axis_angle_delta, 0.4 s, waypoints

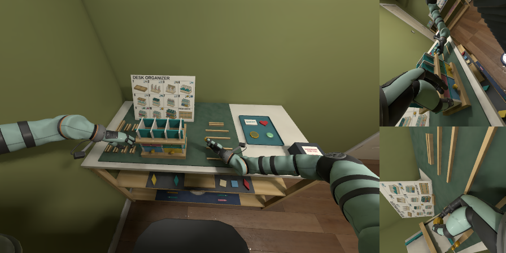R 516 -71 914, 41 78 48, 53 22 -82, 7, tips 12 25 104, 13 53 105, 5 38 53. L 417 290 978, 17 0 -99, -30 95 -5, 20, tips 12 -23 105, 18 -56 105, 4 -56 105. Base. Camera 110 4 1436, 69 3 -72, 4 -100 0

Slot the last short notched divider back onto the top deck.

right position: -4.3 3.1 0.2; rotation: 0.80 0.59 -0.12 27.1; gripper: 0.0; thumb: 0.1 0.8 -0.2; index: 0.1 -0.8 -0.3; middle: 0.0 0.0 0.0
left position: 0.0 0.0 0.0; gripper: 2.0; thumb: 0.0 -0.1 0.0; index: 0.0 0.0 0.0; middle: 0.0 0.0 0.0
base: 0.0 0.0 0.0
